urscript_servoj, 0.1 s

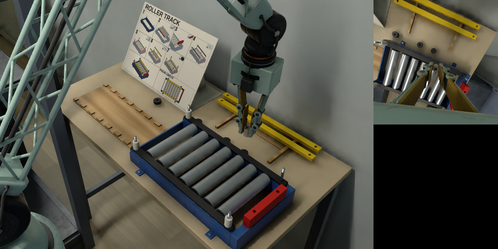R joints 11 30 107 1 43 -27, 732 -133 176, 0 2 -100, 26 -97 -2, 19. Torso joints 55. Camera -42 -694 990, 52 55 -65, 73 -68 0
servoj([0.1951, 0.5161, 1.8698, 0.0244, 0.7575, -0.4753])
rq_move(228)
set_torso([0.055])

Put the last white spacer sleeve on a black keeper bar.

servoj([0.2677, 0.5268, 1.8486, -0.0014, 0.7663, -0.5288])
rq_move(239)
